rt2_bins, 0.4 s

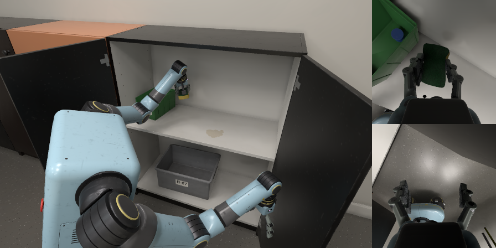R 628 -161 502, 0 0 -100, 0 -100 0, 104. L 628 637 764, 28 48 -83, 94 -31 14, 48. Camera 139 -576 1336, 33 78 -53, 92 -39 -1

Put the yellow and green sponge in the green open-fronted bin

0 128 128 128 128 128 128 0 103 182 145 102 127 179 141
